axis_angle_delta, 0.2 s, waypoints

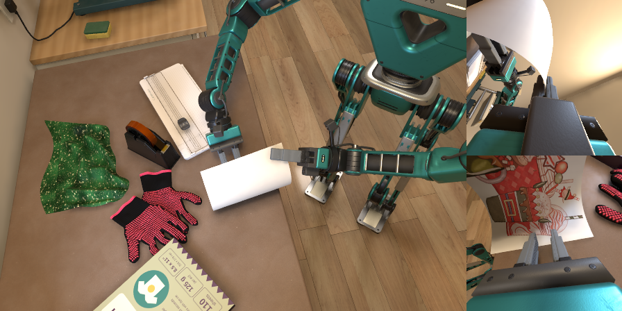R 496 -273 19, 44 59 -68, 80 -60 0, 28. L 458 -162 148, 54 -81 23, 33 46 82, 6. Camera 862 76 907, -39 -36 -85, -57 82 -9

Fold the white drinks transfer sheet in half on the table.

right position: -0.1 0.0 -0.4; rotation: -0.47 0.86 0.21 0.6
left position: -1.2 -1.8 -1.8; rotation: 0.80 -0.60 0.00 14.5; gripper: 0.0
